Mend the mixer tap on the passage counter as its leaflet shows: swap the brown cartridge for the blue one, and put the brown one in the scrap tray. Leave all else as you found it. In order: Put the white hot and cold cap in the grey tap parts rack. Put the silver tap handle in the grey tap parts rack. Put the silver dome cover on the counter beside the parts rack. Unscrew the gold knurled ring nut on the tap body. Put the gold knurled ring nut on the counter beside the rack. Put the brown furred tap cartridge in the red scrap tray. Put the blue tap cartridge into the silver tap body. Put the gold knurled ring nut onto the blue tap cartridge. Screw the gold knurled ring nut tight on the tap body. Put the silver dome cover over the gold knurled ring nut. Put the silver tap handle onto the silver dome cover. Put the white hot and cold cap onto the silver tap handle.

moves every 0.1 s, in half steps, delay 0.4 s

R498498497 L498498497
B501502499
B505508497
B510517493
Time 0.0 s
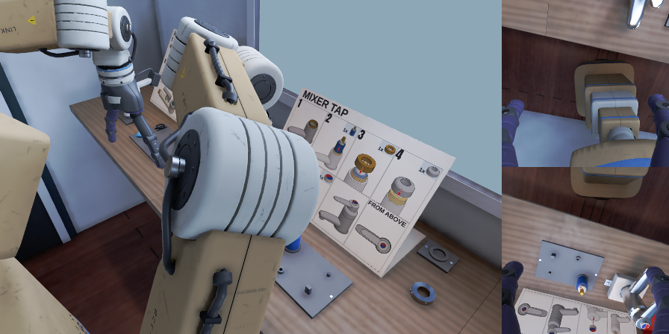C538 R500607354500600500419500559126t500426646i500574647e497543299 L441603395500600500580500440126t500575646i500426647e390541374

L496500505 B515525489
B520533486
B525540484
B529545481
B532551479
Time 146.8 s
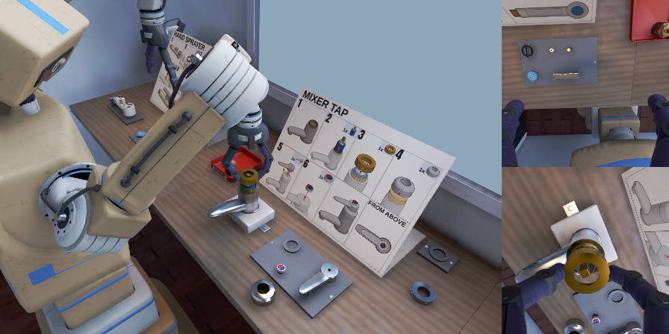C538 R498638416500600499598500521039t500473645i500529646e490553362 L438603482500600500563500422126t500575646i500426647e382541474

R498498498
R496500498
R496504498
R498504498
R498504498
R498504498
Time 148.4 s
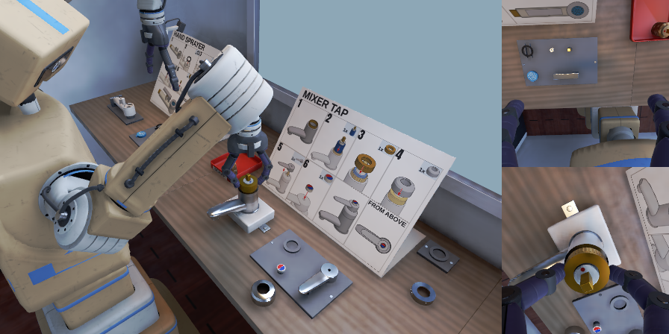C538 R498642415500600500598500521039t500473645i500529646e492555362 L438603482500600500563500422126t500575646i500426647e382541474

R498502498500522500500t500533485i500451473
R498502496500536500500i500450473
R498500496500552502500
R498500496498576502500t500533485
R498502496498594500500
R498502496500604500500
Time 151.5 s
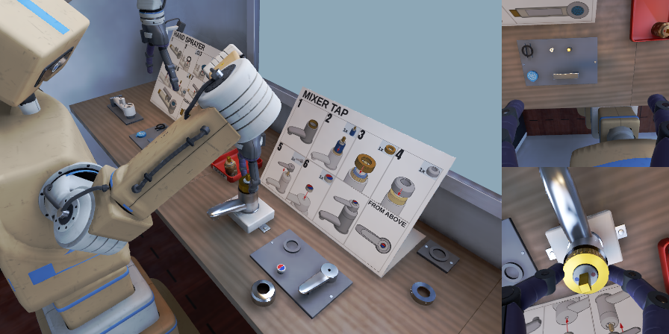C538 R498642416501600500487500599038t500473645i500528646e494559362 L438603482500600500563500422126t500575646i500426647e382541474

R494498496500580500500e502504506
R496498496500558500500
R496498496500530500500
hold
hold
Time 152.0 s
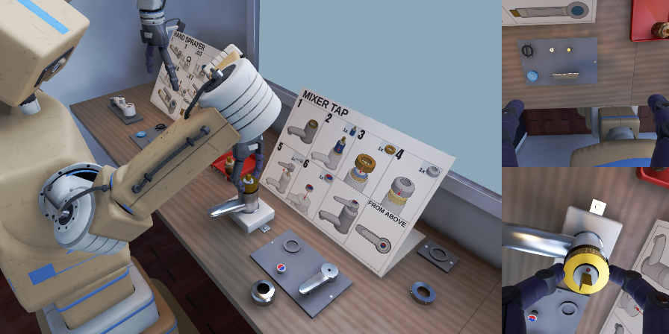C538 R498642415500600500568500573038t500473645i500528646e495559362 L438603482500600500563500422126t500575646i500426647e382541474

Rt500527490i500461483
Rt500509498i500485497
Rt500499500i500501500
R496500498t500497500i500502500
Rt500495500i500504500
Rt500487500i500510499
Rt500489500i500511499
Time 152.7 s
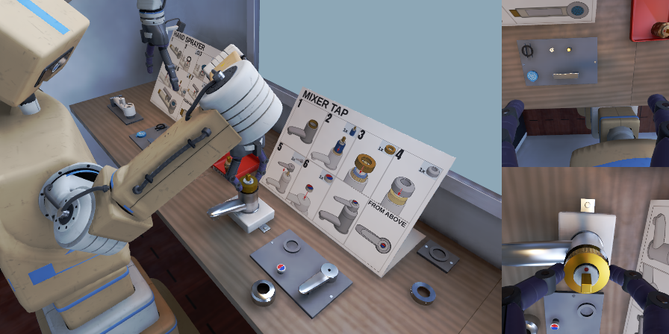C538 R498642415500600500577500564041t500472645i500530647e495559362 L438603482500600500563500422126t500575646i500426647e382541474

Ri500507500
Rt500498500i500502500
Ri500499500
hold
Ri500499500
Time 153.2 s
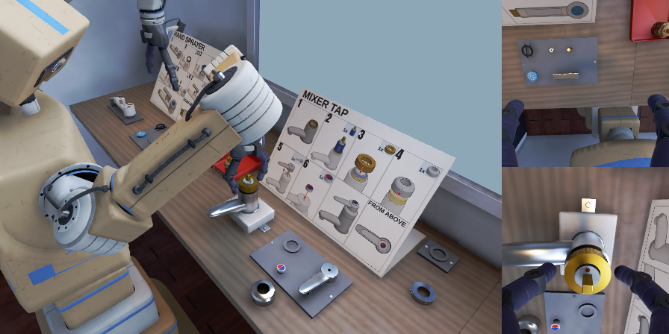C538 R498643415500600500577500564065t500460645i500541646e495560362 L438603482500600500563500422126t500575646i500426647e382541474

R498496498500498500500
R498496498500478500500
R498498500500452500500
R498498500500426500500
R498498500500408500500e488488504
R498498500500398500500
R496496500500394500500
R496496500500396500500
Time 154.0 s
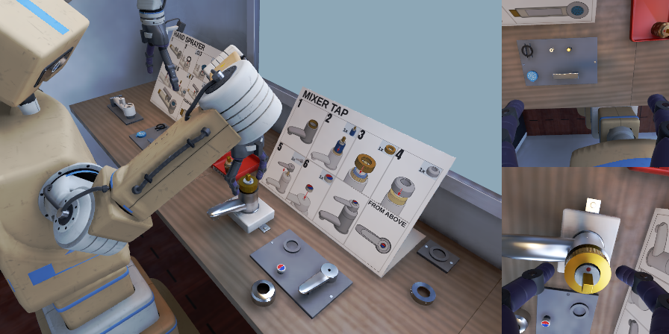C538 R498643415500600500560500580065t500459645i500540646e495559362 L438603482500600500563500422126t500575646i500426647e382541474

R498496500500394500500e484484507
R498496498500396500500e490490504
R498498498500394500500
R498498498500394500500e500502502
R498496498500396498500e504506502
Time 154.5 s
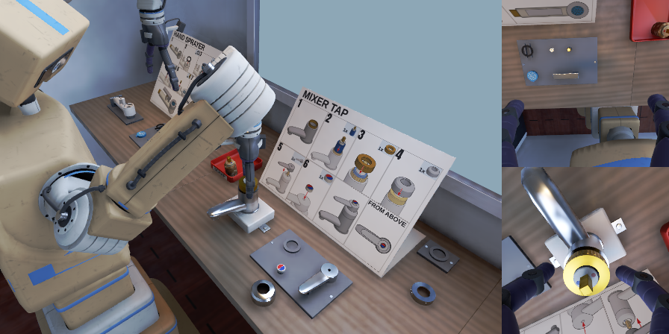C538 R498643416500600500470500595065t500459645i500540646e491555362 L438603482500600500563500422126t500575646i500426647e382541474

R496498498500396500500
R496498500500394500500e502504504
R498496500500396500500
R498496500500396500500
R498496500502394500500e502502504
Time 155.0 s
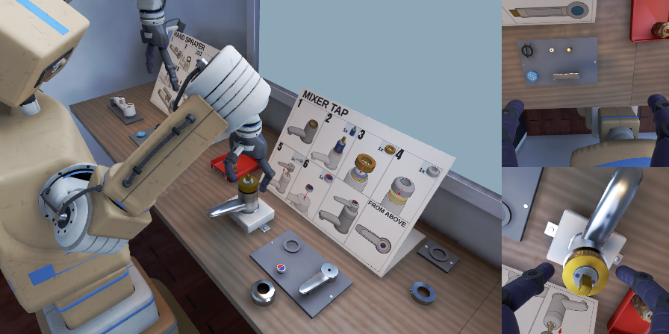C538 R498643415500600500404500529065t500459645i500540646e491555362 L438603482500600500563500422126t500575646i500426647e382541474

R498498500502396500500
R498500498500396500500e504506504
R496498498500396498500
R496496498500394498500e502504504
R498496498500394500500
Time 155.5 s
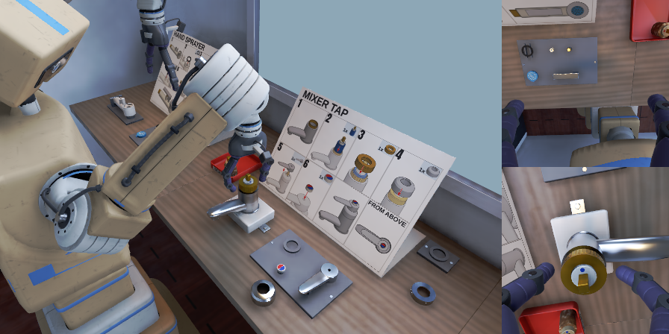C538 R498643416499600501422500437065t500459645i500540646e491555362 L438603482500600500563500422126t500575646i500426647e382541474

R498498500500396500500
R498498500500394500500e502502504
R498498500500394500500
R498498500500396500500e502504504
R498496500500396500500
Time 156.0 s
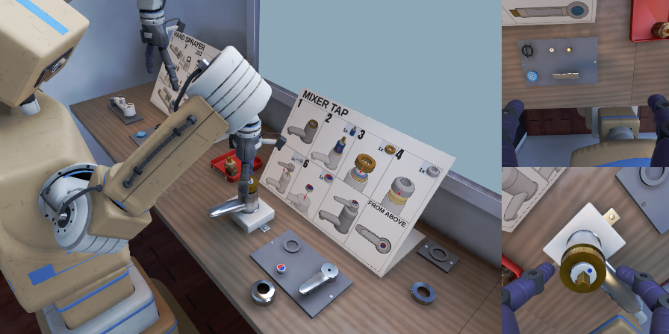C538 R498643415499600500507500400065t500459645i500540646e490554362 L438603482500600500563500422126t500575646i500426647e382541474

R496496498500396500500
R496496500500396500500
R498498500500398500500
R498498500502418500500
R498498498502444500500
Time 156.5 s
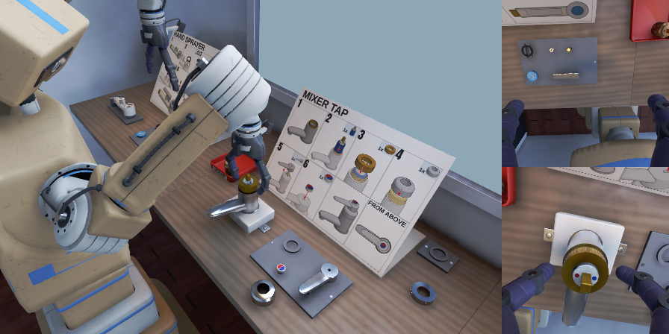C538 R498643415499600500586500449065t500459645i500540646e490554362 L438603482500600500563500422126t500575646i500426647e382541474

R498498498500472500500
hold
hold
R498496498500500500500
hold
